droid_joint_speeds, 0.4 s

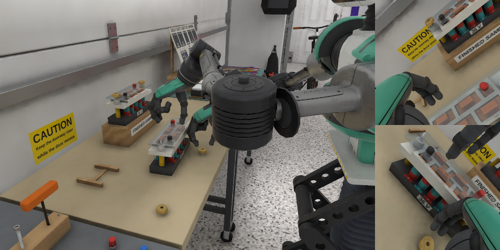R joints 48 39 -58 124 29 -85 52, 447 -54 892, 0 0 -100, 97 26 0, 32, tips 15 23 124, 24 70 125, 6 71 126, -10 40 66, -21 39 60. L joints 90 32 -81 105 51 -84 71, 534 25 992, 0 -1 -100, -100 4 0, 56, tips 15 -11 125, 24 -83 126, 6 -82 126, -10 -40 66, -22 -38 59. Torso joints 257. Base. Camera 278 766 1298, 24 -89 -38, -96 -27 0

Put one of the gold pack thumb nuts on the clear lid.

[-0.08, 0.02, -0.05, -0.08, -0.08, 0.15, -0.01, 0.67, 0.000, 0.000, 0.000, 0.000, 0.000, 0.000, 0.000, 0.000, 0.000, 0.000, 0.000, 0.000, 0.000, 0.000, 0.000, -0.11, 0.86, 0.00, 0.46, 0.21, 0.54, -0.67, 0.65, 0.000, -0.021, 0.000, 0.000, 0.020, 0.000, 0.000, 0.019, 0.000, 0.000, 0.000, 0.000, 0.000, 0.000, 0.000, -0.001, 0.000, 0.000, 0.000]
